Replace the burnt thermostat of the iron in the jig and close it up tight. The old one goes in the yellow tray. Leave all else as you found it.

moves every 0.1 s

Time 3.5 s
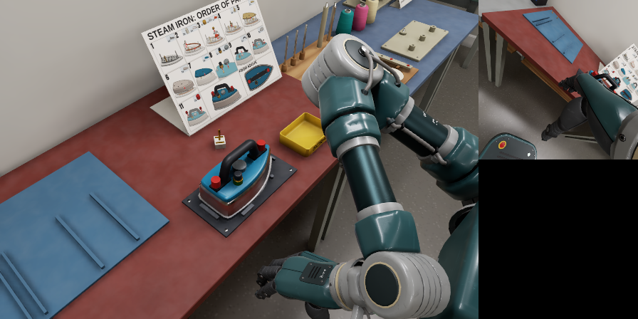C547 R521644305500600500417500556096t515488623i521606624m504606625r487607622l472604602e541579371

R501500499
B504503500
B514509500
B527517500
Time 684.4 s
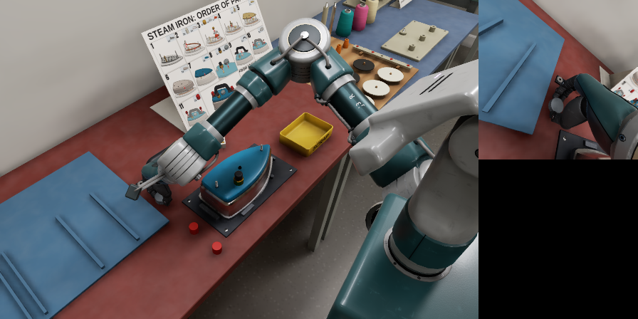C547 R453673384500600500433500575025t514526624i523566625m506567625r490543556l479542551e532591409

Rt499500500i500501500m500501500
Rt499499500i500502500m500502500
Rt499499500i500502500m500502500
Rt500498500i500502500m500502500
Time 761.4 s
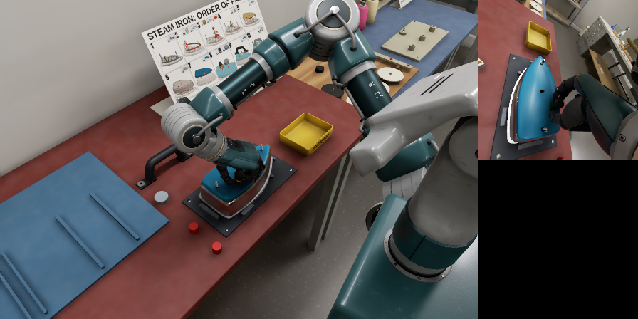C547 R500654382501600501595499531029t515525624i524568626m507569625r490540566l479539560e542578407

R500500499500518500500
R500500499500518500500
R500500498500518500500
R500500499500519500500e504500502
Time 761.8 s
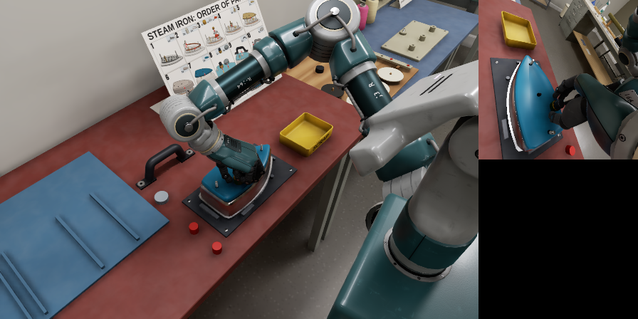C547 R500654382501600501600499504029t515525624i524568626m507569625r490540566l479539560e543579409

R500500499500518500500
R500499499500518500500
R501499498500518500500
R500500499500518501500
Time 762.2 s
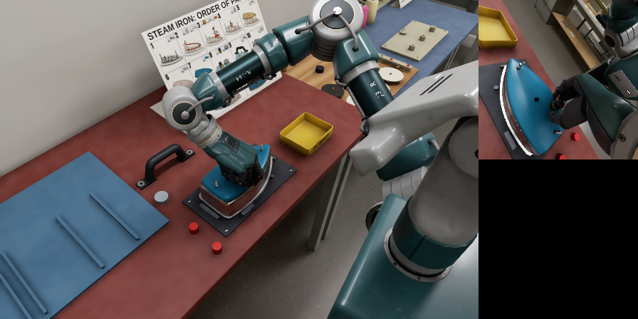C547 R500654382501600500597499476029t515525624i524568626m507569625r490540566l479539560e545579410

R500500499500518501500
R501500498500519500500
R501499498500519500500
R500499499500518500500
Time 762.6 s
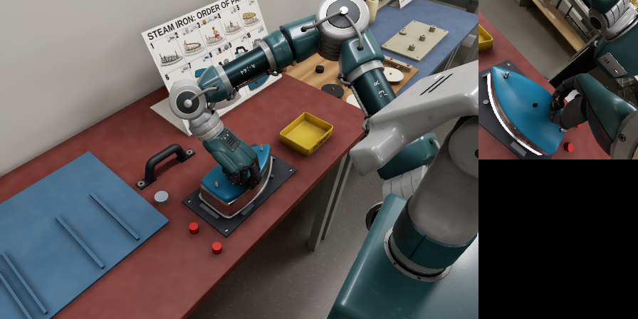C547 R500654382501600500587500450029t515525624i524568626m507569625r490540566l479539560e549580412

R500499499500518500500
R500500499500518500500e512508508
R500499499500518500500
R500499499500514500500
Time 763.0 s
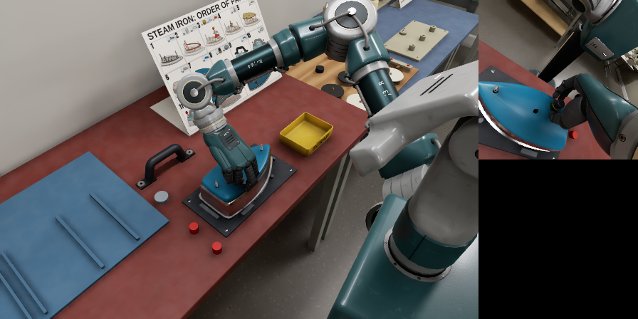C547 R500654382501600500570499428029t515525624i524568626m507569625r490540566l479539560e554583415

R500500498500507500500
R500500498
hold
hold
Rt500504500i500494500m500495500
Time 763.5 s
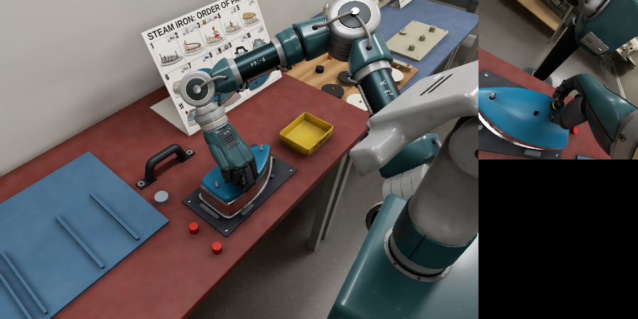C547 R500654382501600500565499424029t515525624i524568626m507569625r490540566l479539560e555583415

hold
Rt500504500i500494500m500495500
Rt500504500i500494500m500495500
Rt500499500i500494500m500495500
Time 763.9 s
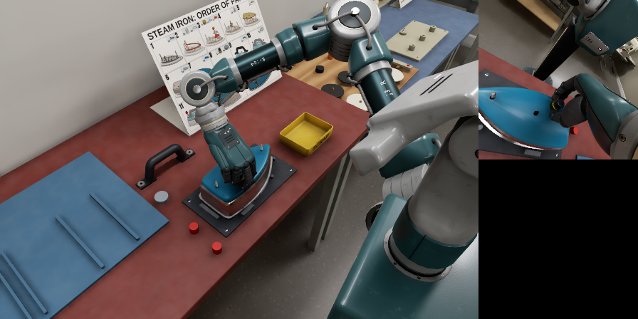C547 R500654382501600500565499424019t515529624i524562626m507563625r490540566l479539560e555583415

Ri499499499m500495500
Rt500501500i499497499m499500500
Rt500507499i499495499m500499499r500500499l500500499
Rt500510498i499493498m500497498r500500497l501500497
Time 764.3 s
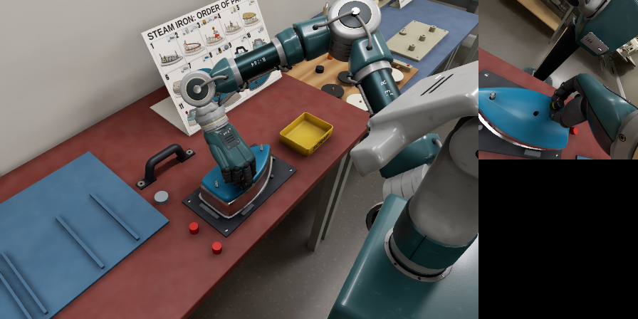C547 R500654382501600500565499424017t515528624i524560626m506561625r490540566l479539560e555583415

Rt500507498
R500500499500496501500t501508498i499493498r500500497l501501497
R500499499500489501500r500500497l500500497
R500499499500483500500r500500497l500500498
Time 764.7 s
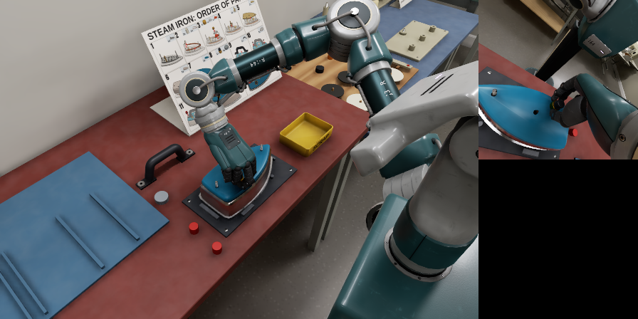C547 R500654382500600500571500429016t515530624i524560626m507560625r490540562l479539556e554583415

R501499498500481499500r500500497l500500498
R501499498501481500500
R501500498501482500500r500501498l500501498
R501500499500482500500
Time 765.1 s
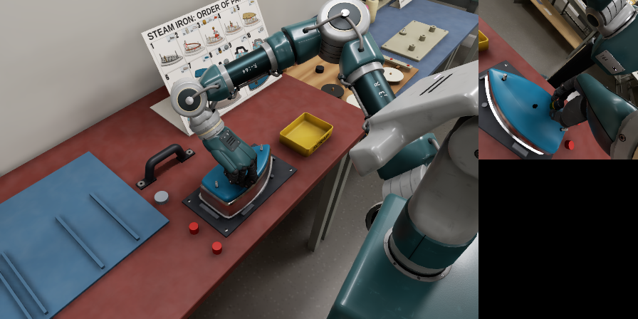C547 R500654382501600500588499452016t515529624i524559626m506560625r490540559l479540553e549583413

R500500499500481500500
R500500499500481500500r500501498l500501499
R500500499500482500500
R500500498500482500500
